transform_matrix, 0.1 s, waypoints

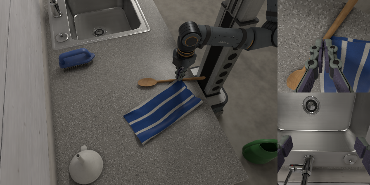R 641 -216 160, 0 0 -100, 0 100 0, 106. L 370 325 35, -1 0 -100, -40 92 1, 2. Camera 692 818 765, -15 -53 -84, -96 28 0
right matrix: -1.000 0.000 -0.002 0.641 0.000 1.000 -0.001 -0.216 0.002 -0.001 -1.000 0.160; gripper: 0.106
left matrix: -0.917 -0.399 -0.010 0.370 -0.399 0.917 0.004 0.325 0.007 0.007 -1.000 0.035; gripper: 0.002

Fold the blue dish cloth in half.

right matrix: -1.000 0.000 -0.001 0.641 0.000 1.000 -0.001 -0.216 0.001 -0.001 -1.000 0.160
left matrix: -0.927 -0.375 -0.011 0.368 -0.375 0.927 0.003 0.329 0.009 0.007 -1.000 0.037; gripper: 0.000
